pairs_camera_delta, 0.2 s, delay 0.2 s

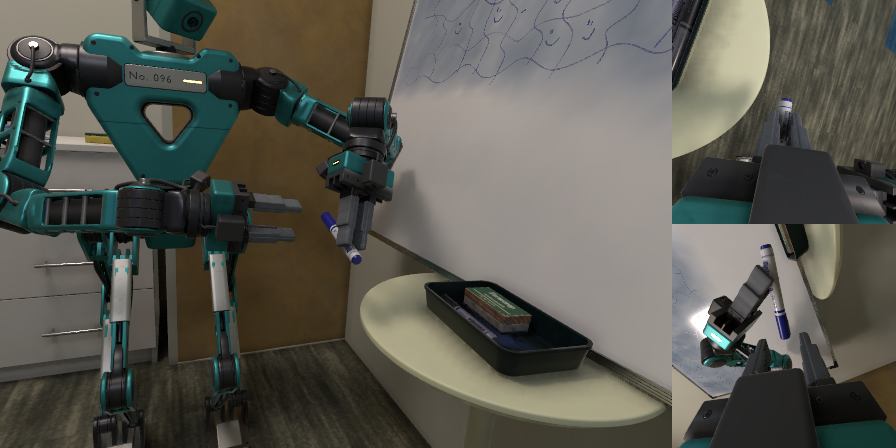R -74 -5 621, 91 6 41, -25 87 42, 40. L 23 24 583, -15 95 -27, -81 -28 -51, 15. Camera 891, 7 -97 -23

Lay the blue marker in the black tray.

R: position x=-14 y=-1 z=-6 rotation rx=+0.1 ry=-0.2 rz=-0.1 | L: position x=+66 y=+24 z=-23 rotation rx=-2.7 ry=+4.5 rz=-6.1 grip=-15
